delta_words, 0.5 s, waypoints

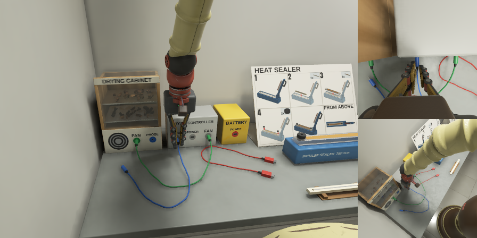R -2 399 660, -3 99 13, 99 1 14, 10. Base. Camera 461, 0 44 90, 100 0 0

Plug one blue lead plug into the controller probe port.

R left 1 away 6 ccw 1 close 10 B501501501
